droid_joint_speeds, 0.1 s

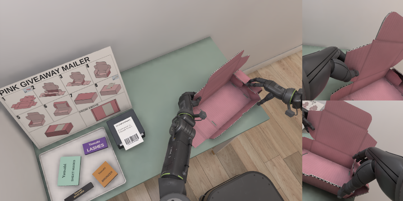R joints 60 50 -100 116 -18 -43 114, 500 -78 861, 33 42 -85, 90 13 42, 81, tips 13 -9 104, 18 88 105, 3 88 105, -11 88 102, -24 87 86. L joints 61 55 -92 92 40 2 98, 577 151 892, 11 -84 -54, -99 -9 -7, 0, tips 13 -33 104, 18 -43 105, 3 -42 106, -10 -40 102, -24 -40 92. Torso joints 733. Base. Camera 296 489 1738, 38 -17 -91, -43 -90 0

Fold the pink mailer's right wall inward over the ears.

[-0.22, -0.05, 0.16, -0.22, -0.44, 0.14, 0.32, 0.00, 0.000, 0.000, 0.000, 0.000, 0.000, 0.000, 0.000, 0.000, 0.000, 0.000, 0.000, 0.000, 0.000, 0.000, 0.000, 0.00, 0.00, 0.00, 0.00, 0.00, 0.00, 0.00, 1.00, 0.000, 0.000, 0.000, 0.000, 0.000, 0.000, 0.000, 0.000, 0.000, 0.000, 0.000, 0.000, 0.000, 0.000, 0.000, 0.000, 0.000, 0.000, 0.00]
